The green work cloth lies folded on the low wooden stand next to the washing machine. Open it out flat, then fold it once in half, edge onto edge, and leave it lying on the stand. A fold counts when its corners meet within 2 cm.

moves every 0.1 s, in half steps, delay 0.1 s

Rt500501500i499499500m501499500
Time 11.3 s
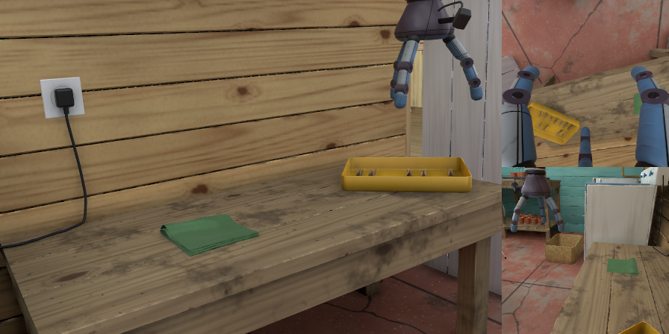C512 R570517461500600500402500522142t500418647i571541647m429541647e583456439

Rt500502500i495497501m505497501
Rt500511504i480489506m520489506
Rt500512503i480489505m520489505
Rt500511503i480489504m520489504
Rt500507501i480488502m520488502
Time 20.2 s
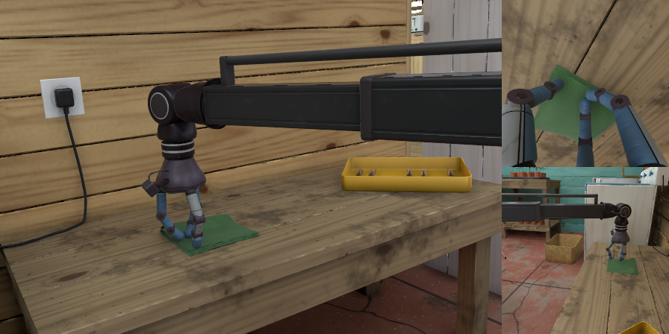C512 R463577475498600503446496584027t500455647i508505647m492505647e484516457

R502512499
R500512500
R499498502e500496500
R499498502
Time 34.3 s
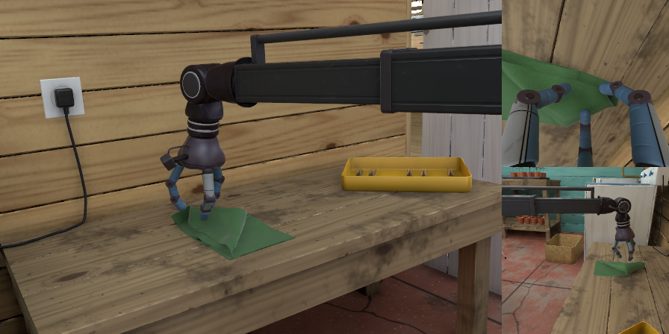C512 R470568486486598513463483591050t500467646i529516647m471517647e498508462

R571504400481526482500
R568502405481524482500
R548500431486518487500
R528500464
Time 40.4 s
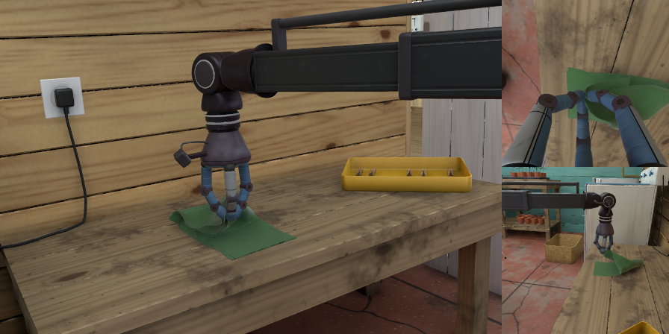C512 R486564464500600499481501598002t500491644i508508646m492499645e505503449

R500430500e500442500
R500434500e500442500
R500444500e499444498
hold
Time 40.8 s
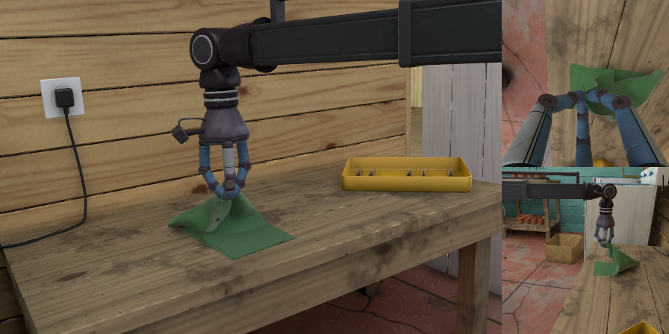C512 R486554464500600499481501598002t500491644i508508646m492499645e505494449

hold
hold
hold
hold
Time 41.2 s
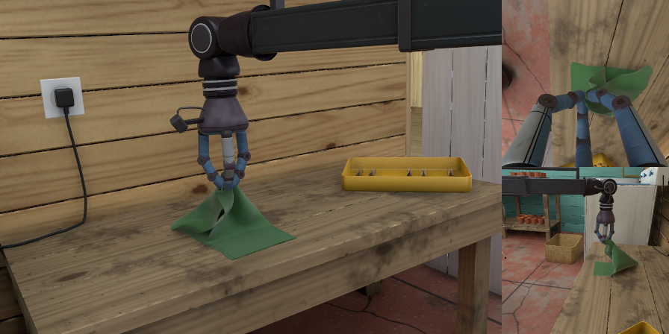C512 R486551464500600499481501598002t500491644i508508646m492499645e505489449

hold
R508498529502500501500
R514498558
R518500584503500503500
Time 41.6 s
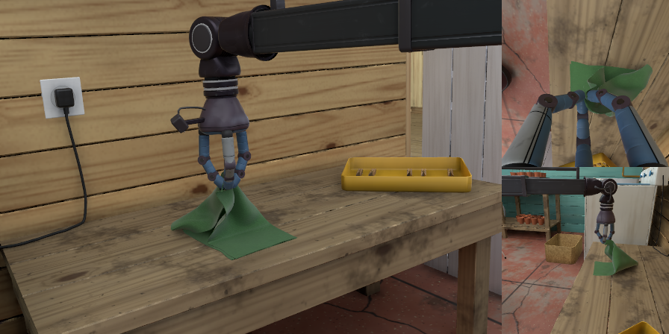C512 R486551466500600500481500598002t500491644i508507646m492499645e505489449

R520500590
R520500590503500503500
R522498591504500501500
R520500590505500503500
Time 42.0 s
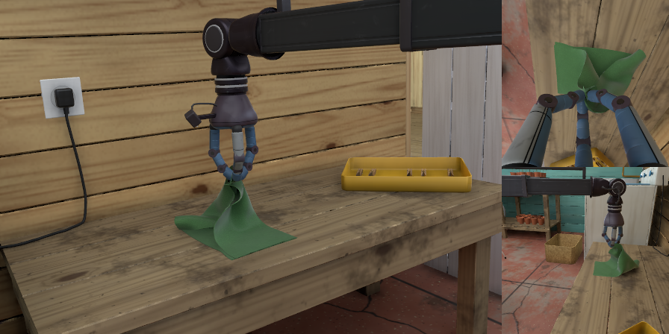C512 R489551481498600501481498598002t500491644i508508646m492499645e508489461

R520500592
R520500590505500503500
R520498592
R520498590505500503500
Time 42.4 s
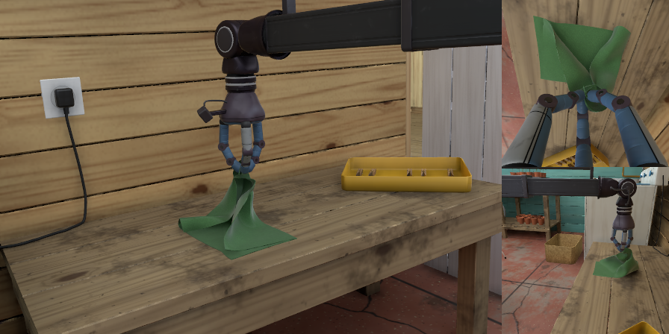C512 R493551496497600504481496598002t500491644i508508646m492499645e511489474

R520498592
R522500591505500503500
R520500590
R522500589505500503500
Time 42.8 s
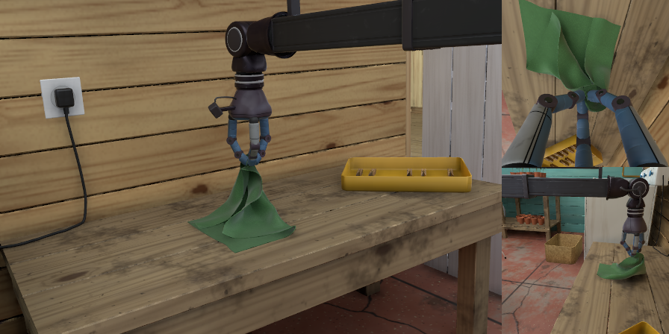C512 R497550511495600506481494598002t500491644i508508646m492499645e515489487

R518498584
R515498562
hold
hold
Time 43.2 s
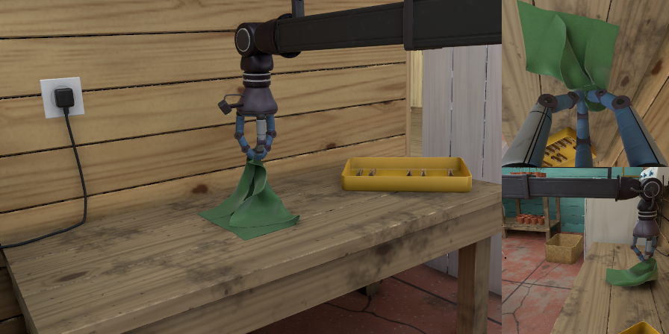C512 R500550524494600507481492598002t500491644i508508646m492499645e518489499

hold
hold
hold
hold
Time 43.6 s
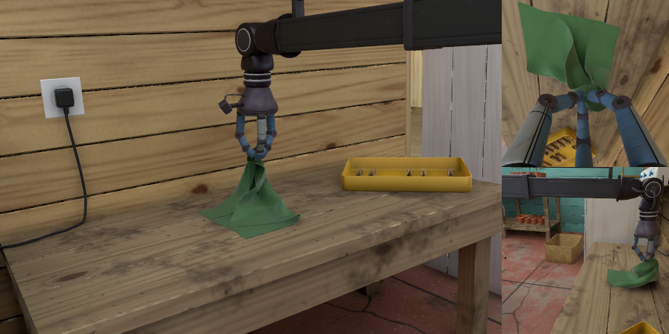C512 R500550524494600507481492598002t500491644i508508646m492499645e518489500

R500504500
R500516500e500516500
R500532500e500534500
R500552500e500546500
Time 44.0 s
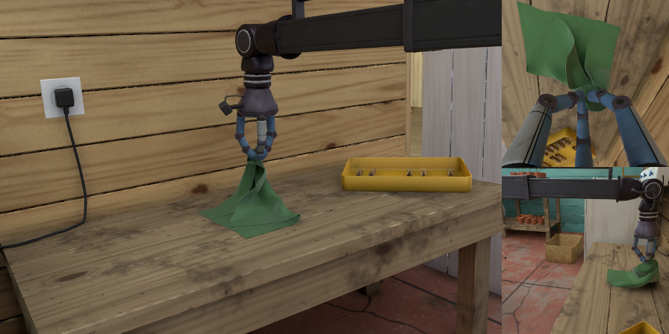C512 R500551524494600507481492598002t500491644i508508646m492499645e518490500

R500566500e499554502
R500572500e499558502
R500572500e501558502
R500570500e500558500
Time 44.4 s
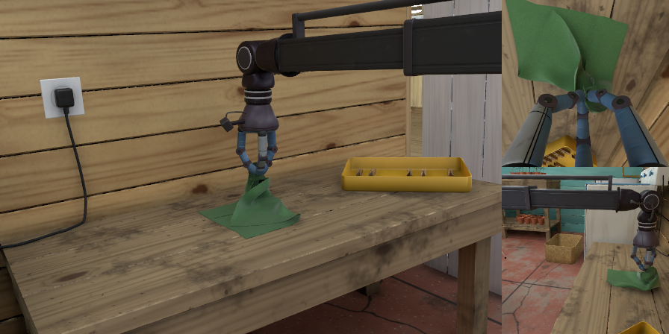C512 R500561524495600507481492598002t500491644i508507646m492499645e518498500

R500570500e500558500
R500562500e502558499
R500548500e501548498
hold
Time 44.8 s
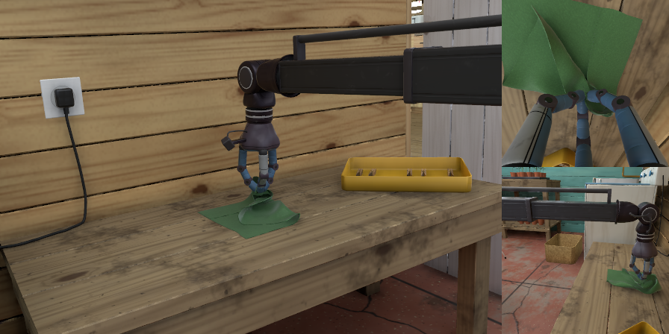C512 R500571525495600507481492598002t500491644i508507646m492499645e518508500

hold
hold
hold
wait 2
R506498521505500505500
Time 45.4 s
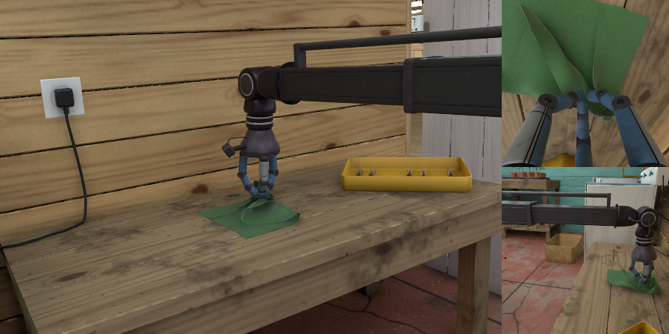C512 R500573524494600507481492598002t500491645i508507646m492499645e518512500

R509496543512500507500
R514494560517500510500
R515492564520500511500
R516490566518500514500
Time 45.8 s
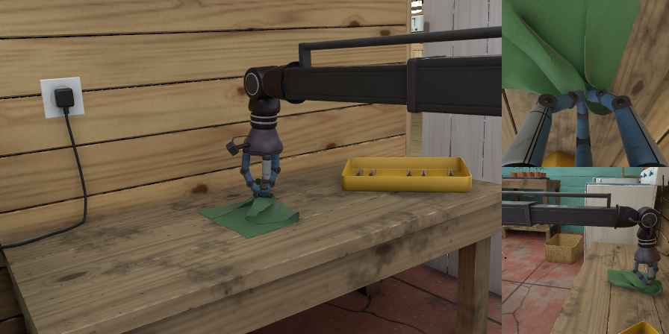C512 R501572531491599514481485597002t500491644i508507646m492499645e521512502

R515490564518500514500
R516488566520500513500
R515486562520500511500
R510490545
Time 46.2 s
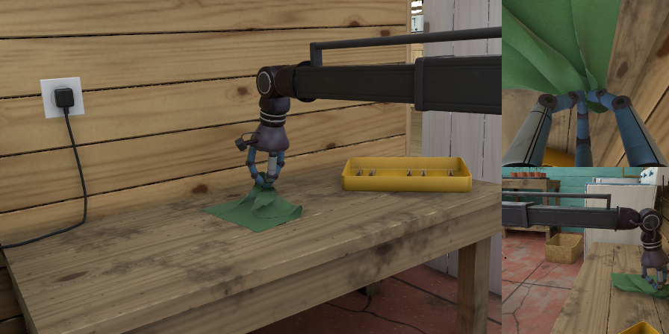C512 R504571542484596524483473595002t500491644i508507646m492499645e527512506

R504494524507500504500
hold
hold
hold
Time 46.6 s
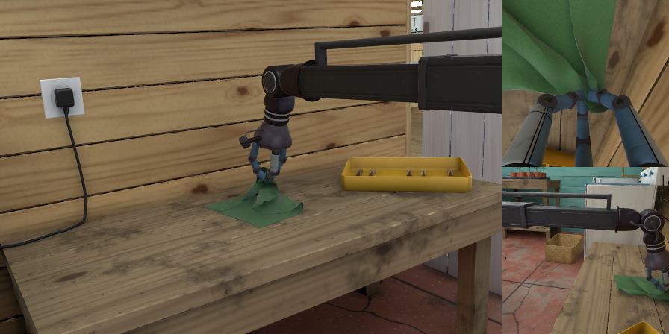C512 R504569547481594528483468593002t500491644i508507646m492499645e530512508

R533506499494494493500
R566512499488486487500
R594516494482480480500
R598516486477476477500
R581512478478478479500
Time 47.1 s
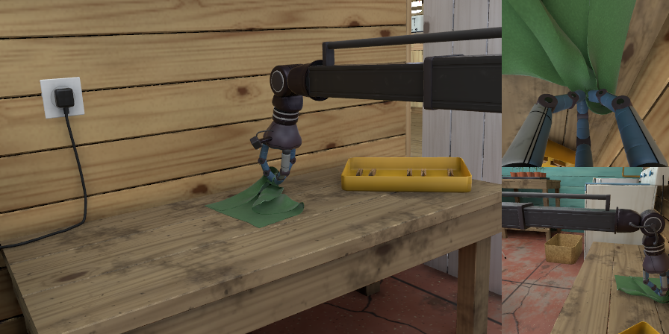C512 R513571546485596523476474594002t500491644i508507646m492499645e535512511

R564508475478482481500
R548506471479484485500
R543504468482486486500
R551502457484482488500
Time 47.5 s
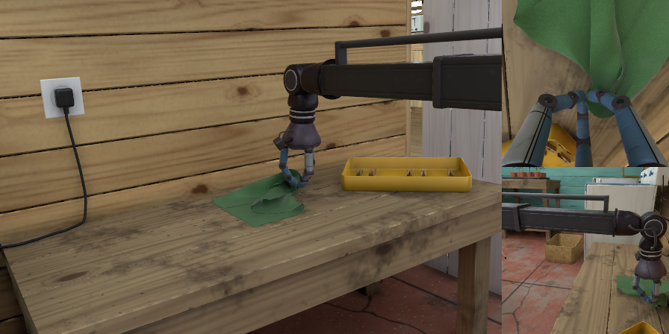C512 R525573542494599509463489592002t500491644i507507646m492499645e541512514

R561500442487478491500
R568500430492476494500
R568498422495474497500
R565500418498476499500
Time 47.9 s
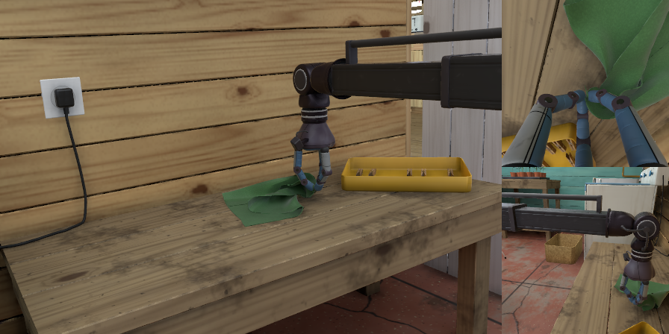C512 R534573533499600501453499588002t500491644i507508646m492499645e547512510

R562500415498476499500
R557500412499476498500
R552500409500476500500
R547500407500476500500
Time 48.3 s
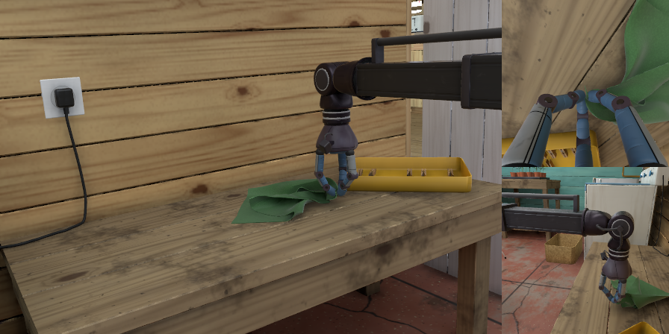C512 R544573519500600500441500581002t500491644i507508646m492499645e557512497

R543500406500478500500
R538500403500480500500
R534500402500480500500
R524500398498482501500
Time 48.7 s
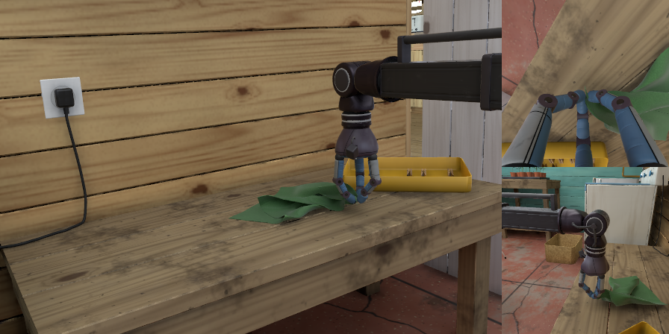C512 R552573503500600500431499572002t500491644i507508646m492499645e564512481

R516500396498482501500
R505500395498484501500
R498500401500486500500
R495500429499490498500
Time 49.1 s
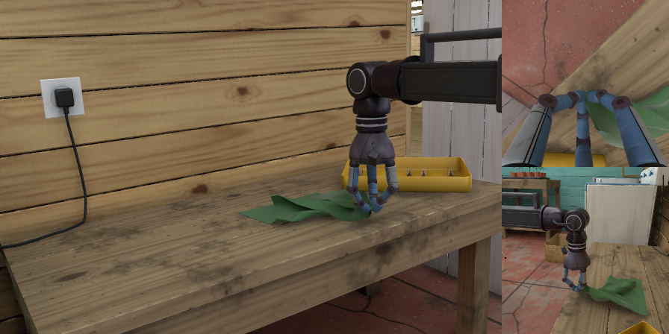C512 R555573486499600500424500565002t500491644i507508646m492499645e568512465

hold
hold
hold
hold
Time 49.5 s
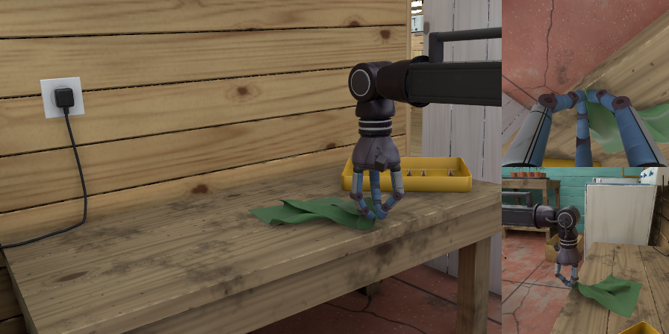C512 R554573477500600500421500561002t500491644i507508646m492499645e567512456

hold
R500500500501500502500
hold
R504500491501502502500
R511500472500506500500
R518500452500510500500
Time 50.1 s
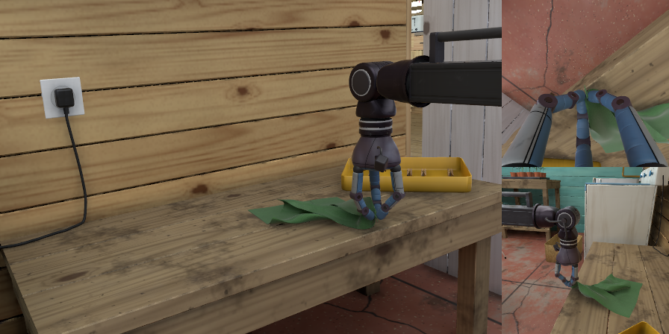C512 R554573477499600500421500561002t500491644i507508646m492499645e568512456

R523500440500512500500
R525500437500514500500
R525500437500514500500
R521500447500512500500
